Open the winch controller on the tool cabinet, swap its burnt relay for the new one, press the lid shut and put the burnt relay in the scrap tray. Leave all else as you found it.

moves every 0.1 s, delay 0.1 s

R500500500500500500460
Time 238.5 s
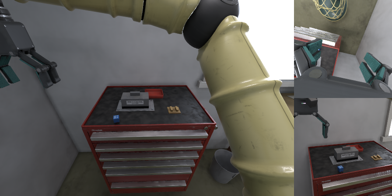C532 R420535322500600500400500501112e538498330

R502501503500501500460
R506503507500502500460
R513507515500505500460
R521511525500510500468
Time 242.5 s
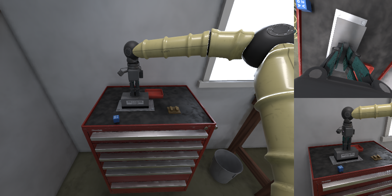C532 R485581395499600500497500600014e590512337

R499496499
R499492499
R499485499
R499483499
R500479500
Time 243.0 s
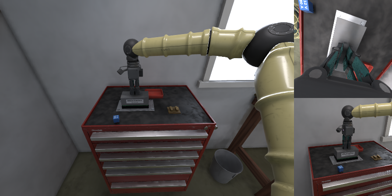C532 R485577395499600500497500600014e590511336

R500476500
R499480499
R499488500
R500495500
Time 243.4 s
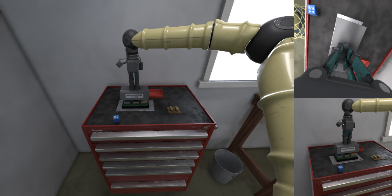C532 R485569395499600500497500600014e589508335

hold
hold
hold
R498496504
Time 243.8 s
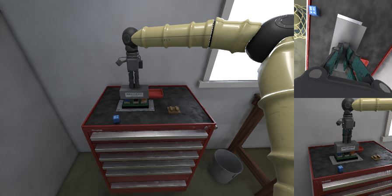C532 R485568394499600500497500600014e589508335

R495493511
R489493522
R483497531
R481506538
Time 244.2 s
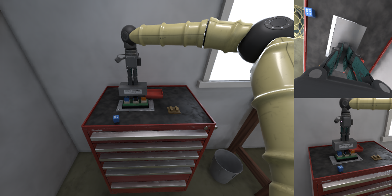C532 R480566404499600499497501600014e581510338

R481516541
R483526538
R485532533
R489534523
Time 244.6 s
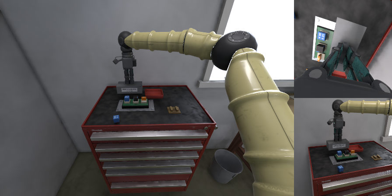C532 R473576420499600499497501600014e567519346

R494532513
R498525505
R500516501501500500500
R500507500
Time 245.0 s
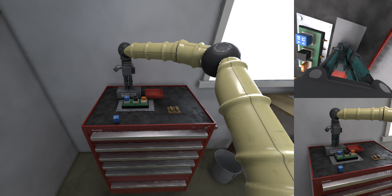C532 R471587424499600500497500600014e565525349

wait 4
R500503500
hold
hold
R500504500500500500518
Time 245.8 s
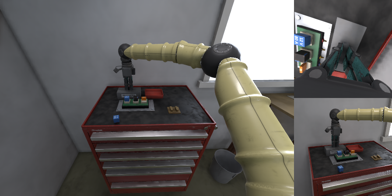C532 R471587424499600500497500600014e565525349

hold
hold
hold
hold
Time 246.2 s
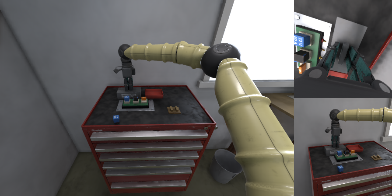C532 R471588424499600500497500600032e566525349

hold
R499497500
R499491500
R502482495500500500514
R506474488
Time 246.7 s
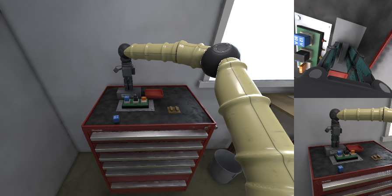C532 R471585423499600500497500600032e566523348

R512475476
R517487462
R521499454e539481483
R521507452
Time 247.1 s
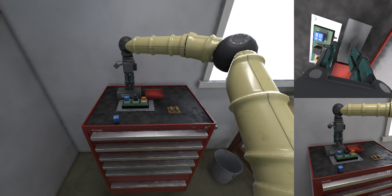C532 R477578411499600501497499600046e579515342

R517514458
R513522471
R508524484
R503521493
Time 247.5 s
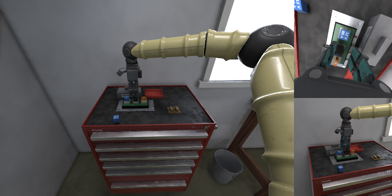C532 R484585395499600501497499600046e590514338

R500513498
hold
hold
R500500500
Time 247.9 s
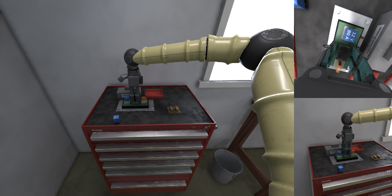C532 R485589394499600500497500600046e590515339

R500500500
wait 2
R499498500
R499497500
hold
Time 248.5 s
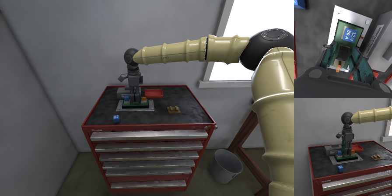C532 R484589394499600500497500600046e590515339

hold
hold
R501502500500500500491
R502503500500500500460
R501503500500500500460
